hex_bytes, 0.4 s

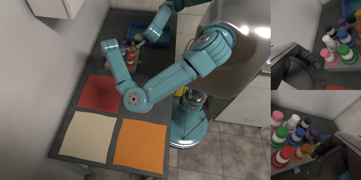R 22 733 750, 1 100 0, -45 0 89, 29, tips 15 25 125, 21 69 125, 4 68 126. L -148 732 665, 0 100 0, 46 0 -89, 29, tips 15 -25 124, 21 -69 125, 4 -68 125. Base. Camera 885, 0 84 54, 100 0 0

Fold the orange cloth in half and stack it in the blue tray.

800800800800800800B3E800800800800800800800800800800800800800800800B3D8008008008008008008008008007B583E93E
